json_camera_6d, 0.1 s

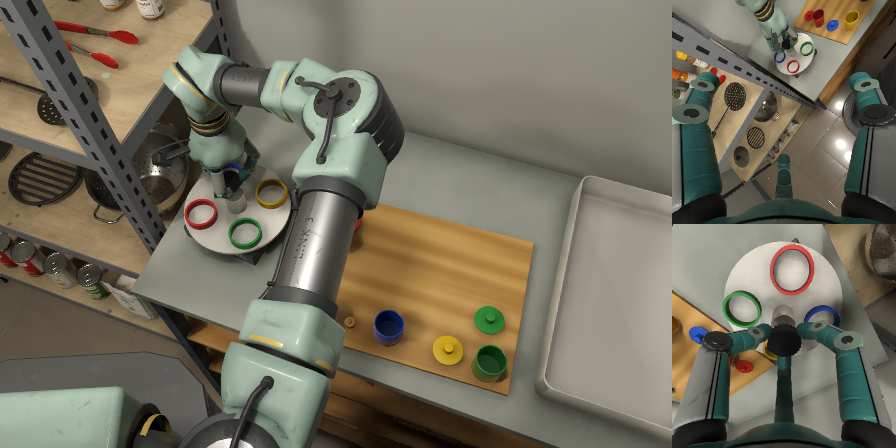R -184 -75 1000, 2 52 86, 3 -86 52, 32, tips 0 -23 146, 22 12 146, -20 12 146. L -449 -51 654, 50 -4 86, 64 69 -34, 142, tips 0 82 147, 71 -41 147, -71 -41 147. Base. Camera 1784, -3 -52 -86
{"right": {"position": [-0.184, -0.075, 1.000], "rotation": [-0.999, -0.011, 0.034, 0.027, -0.856, 0.516], "gripper": 0.032, "thumb": [0.000, -0.023, 0.146], "index": [0.022, 0.012, 0.146], "middle": [-0.020, 0.012, 0.146]}, "left": {"position": [-0.449, -0.051, 0.654], "rotation": [0.580, -0.725, -0.371, 0.641, 0.688, -0.340], "gripper": 0.142, "thumb": [0.000, 0.082, 0.147], "index": [0.071, -0.041, 0.147], "middle": [-0.071, -0.041, 0.147]}, "base": [0.000, 0.000, 0.000]}

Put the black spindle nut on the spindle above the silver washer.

{"right": {"position": [-0.183, -0.070, 1.007], "rotation": [-0.999, -0.011, 0.034, 0.027, -0.856, 0.516], "gripper": 0.017, "thumb": [0.000, -0.009, 0.140], "index": [0.004, 0.000, 0.137], "middle": [-0.003, 0.003, 0.138]}, "left": {"position": [-0.449, -0.051, 0.654], "rotation": [0.581, -0.724, -0.372, 0.641, 0.688, -0.339], "gripper": 0.142, "thumb": [0.000, 0.082, 0.147], "index": [0.071, -0.041, 0.147], "middle": [-0.071, -0.041, 0.147]}, "base": [0.000, 0.000, 0.000]}
